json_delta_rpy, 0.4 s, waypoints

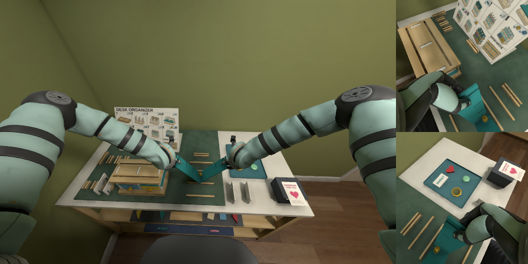R 445 -108 995, 36 62 -70, 6 -76 -64, 1, tips 12 32 104, 17 45 105, 3 46 106. L 444 110 993, 41 -60 -69, -7 -77 63, 1, tips 13 -32 104, 17 -46 105, 3 -46 104. Base. Camera 82 3 1543, 73 3 -68, 4 -100 0

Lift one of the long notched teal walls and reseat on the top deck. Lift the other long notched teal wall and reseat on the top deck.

{"right": {"position": {"x": 0.0, "y": -5.3, "z": -4.7}, "grip": 0.00, "thumb": {"thumb_x": 1.7, "thumb_y": 14.8, "thumb_z": -5.9}, "index": {"index_x": -0.7, "index_y": -7.5, "index_z": -3.4}, "middle": {"middle_x": 0.9, "middle_y": -5.8, "middle_z": -2.8}}, "left": {"position": {"x": -0.8, "y": 11.7, "z": -3.7}, "rotation": {"roll": -0.1, "pitch": 0.0, "yaw": 0.0}, "grip": 0.00, "thumb": {"thumb_x": 2.3, "thumb_y": -15.0, "thumb_z": -6.4}, "index": {"index_x": -0.2, "index_y": 8.6, "index_z": -3.0}, "middle": {"middle_x": 0.8, "middle_y": 5.1, "middle_z": -2.2}}, "base": {"forward": 0.2, "left": -0.1, "turn_left": 0.0}}
